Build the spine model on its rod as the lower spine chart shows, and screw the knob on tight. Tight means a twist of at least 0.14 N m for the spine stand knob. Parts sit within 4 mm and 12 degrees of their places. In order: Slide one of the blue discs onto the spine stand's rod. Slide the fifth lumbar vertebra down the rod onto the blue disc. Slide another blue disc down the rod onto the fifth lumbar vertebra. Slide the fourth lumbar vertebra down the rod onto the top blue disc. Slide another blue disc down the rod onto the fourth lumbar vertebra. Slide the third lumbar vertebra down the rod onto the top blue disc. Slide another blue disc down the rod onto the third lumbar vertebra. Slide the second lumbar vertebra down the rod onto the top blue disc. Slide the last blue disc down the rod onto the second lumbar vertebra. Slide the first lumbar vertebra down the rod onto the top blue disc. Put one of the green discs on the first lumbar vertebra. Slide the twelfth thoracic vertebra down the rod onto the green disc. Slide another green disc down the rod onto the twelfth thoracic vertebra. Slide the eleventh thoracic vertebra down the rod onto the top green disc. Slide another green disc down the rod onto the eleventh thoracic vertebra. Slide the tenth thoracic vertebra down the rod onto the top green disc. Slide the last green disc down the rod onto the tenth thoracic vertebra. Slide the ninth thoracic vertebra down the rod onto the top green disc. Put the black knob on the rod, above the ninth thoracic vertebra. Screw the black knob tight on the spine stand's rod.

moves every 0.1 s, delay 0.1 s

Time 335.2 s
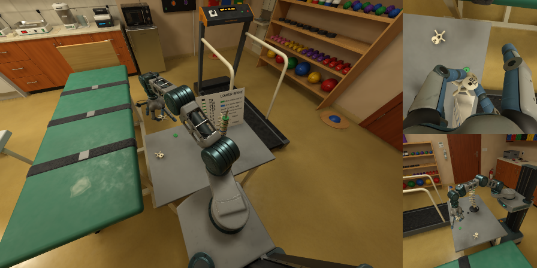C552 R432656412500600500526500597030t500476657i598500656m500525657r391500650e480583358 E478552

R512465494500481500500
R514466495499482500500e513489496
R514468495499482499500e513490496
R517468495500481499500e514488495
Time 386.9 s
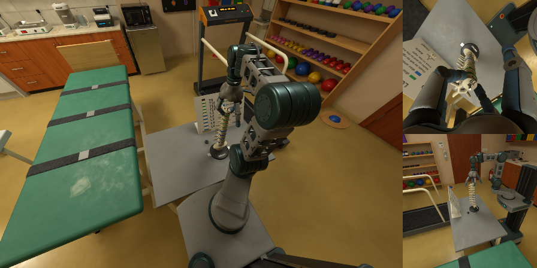C552 R533617378500600500407500463029t500477658i597500656m500525657r403500656e543549306 E478552

Rt500437502i497500501m500557504r504500502
Rt500448497i497500501m500559498
Rt500467494m500540494
Rt500485495m500522494
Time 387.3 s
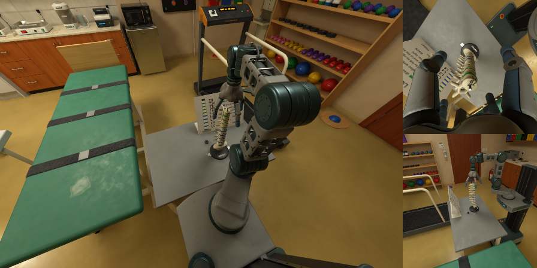C552 R533617378500600500407500463151t500414660i594500657m500584661r406500657e543549306 E478552

hold
hold
R500495500
R500488500t500499500
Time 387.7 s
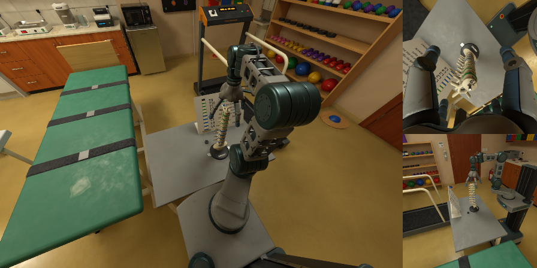C552 R533617378500600500407500463161t500407657i593500657m500593657r406500658e543549306 E478552

R500478500
R500471500
R501468500
R501471500
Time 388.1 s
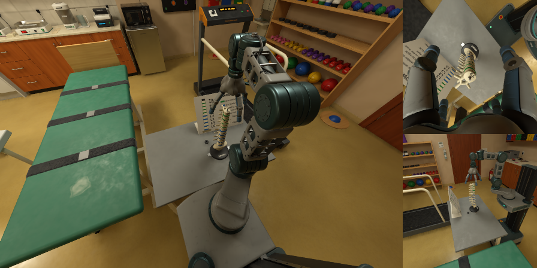C552 R534604378500600500407500463161t500406657i593500657m500594657r406500658e543549307 E478552

R500479500
R499487500
hold
hold
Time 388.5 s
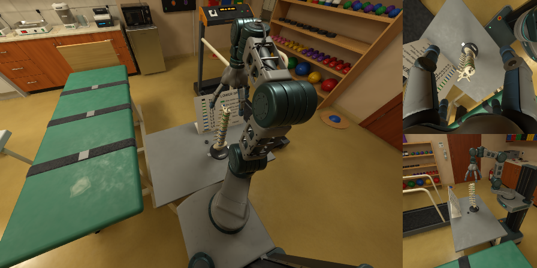C552 R533599378500600500407500463161t500406657i593500657m500594657r406500658e542549308 E478552

hold
R500500501
R499499502500501500500
R497499505500504500500
R494500509500507500500
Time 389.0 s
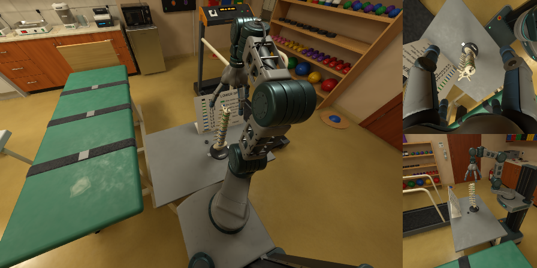C552 R533599379500600500406500466161t500406657i593500657m500594657r406500658e542549309 E478552

R491500513500510500500
R488500516500512500500e485499514
R486500518500514500500e479499516
R483500519500517500500e477500518
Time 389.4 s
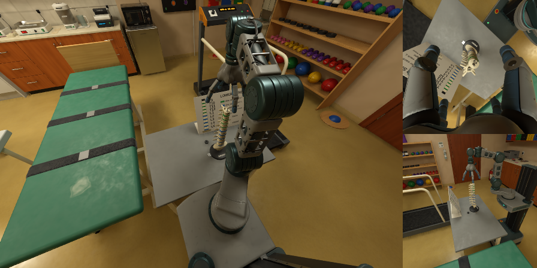C552 R528599385500600500402500482161t500406657i593500657m500594657r406500658e536549315 E478552

R482500521500520500500e476501520
R481501522500522500500e473502520
R479502522501523499500e471502519
R478503520501524499500e470503518
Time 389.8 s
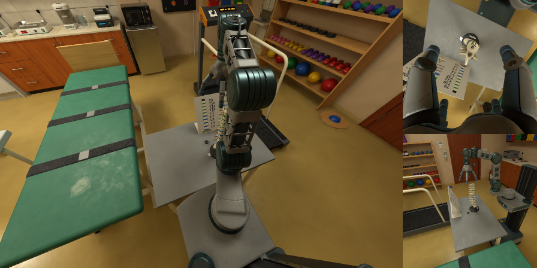C552 R521600394500600500401500513161t500406657i593500657m500594657r406500658e525550324 E478552

R478503518500525500500e469504517
R478504516500527500500e469505516
R478505514501527499500e469505513
R480505511501527499500e471506509
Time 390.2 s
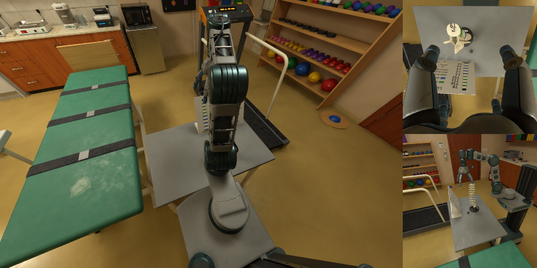C552 R511601401500600499413500549161t500406657i593500657m500594657r406500658e512552331 E478552

R482506508501527500500e473507507
R484507506500527500500e475507505
R486508503500526500500e477508502
R489508500500525500500e480508499
